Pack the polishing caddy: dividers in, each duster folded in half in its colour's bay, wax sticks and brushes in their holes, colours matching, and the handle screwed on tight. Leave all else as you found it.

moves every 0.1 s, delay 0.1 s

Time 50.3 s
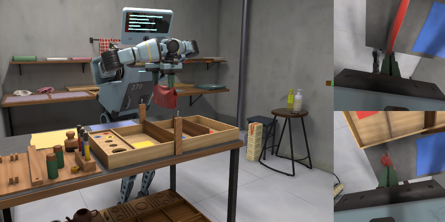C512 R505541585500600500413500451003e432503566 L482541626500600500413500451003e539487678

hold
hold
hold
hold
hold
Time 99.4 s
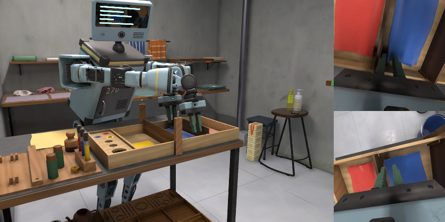C512 R531577510516595473414500449018e447521537 L506578553511598482414500449019e527519635

R497476500 L497475499
R497476500501500501500 L496475499
R497476499501500501503 L497475500500500500505
R497476500 L497476501
R496476500501500501500 L497475501501500500500
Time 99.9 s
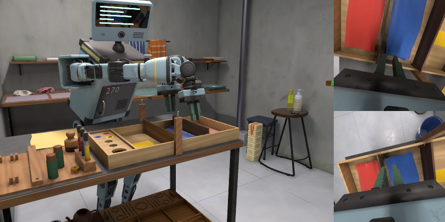C512 R530564510515595474414500449021e445514535 L504564553510598483414500449023e526512634

R496475500 L496475500
R497476501501500500503 L496477499
R498481500 L497482500
R498487500 L499487500
R499493500 L500494500
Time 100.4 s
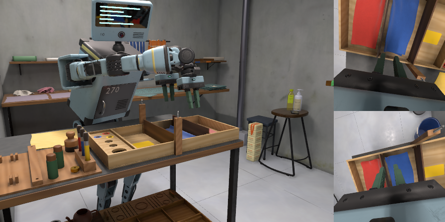C512 R528551510515596476414500449024e444507535 L502551553510598484414500449024e525505634

hold
hold
R499506499500500501497 L500506498500500500497
R498514499500500500492 L500513497500500500490
R498522499 L499521496500500500495
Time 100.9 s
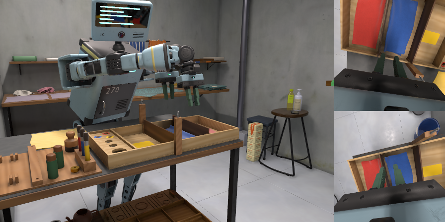C512 R528550510514596476414500449021e444507535 L502551553510598484414500449021e525505633

R498525499500500500494 L499525495500500500496
R498527499 L499527495
R498527498499500500497 L499528496
R496529498 L499529496
R496529498500500499495 L499528495500500500490
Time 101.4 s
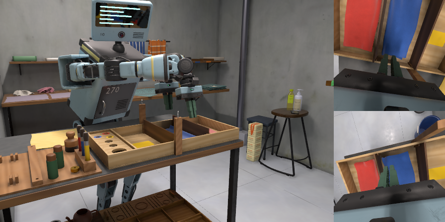C512 R526564509514596475414499449004e442514531 L502564550510598484414500449010e524512631

R497528499500500499500 L499528496
R498528499 L500528497
R500527499 L501528499
R501527499 L500527499
R502522500 L500522499
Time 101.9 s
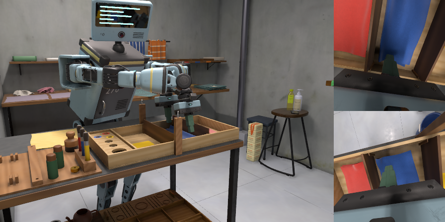C512 R525580509515596475414500449000e440522529 L502580549510598484414500449000e523521630

R501516501 L501516500
R501507501 L501508500
R500502500
hold
hold
R501500501 L502500501
